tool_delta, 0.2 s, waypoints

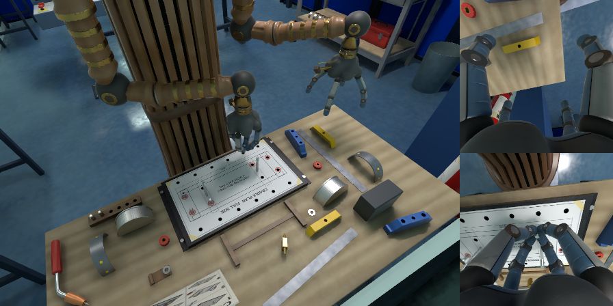R 10 725 674, -1 100 -1, 92 0 -38, 5, tips 0 -11 179, 13 0 178, 0 14 180, -13 1 179. L 392 640 850, 0 100 0, -85 0 52, 195, tips 0 110 179, 110 0 179, 0 -110 179, -110 0 179. Base. Camera 813, -5 75 66, 100 6 0

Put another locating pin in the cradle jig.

R481535503500501491495t500515491i480500487m500476485r521500487 L500500500i500500500 B500500500
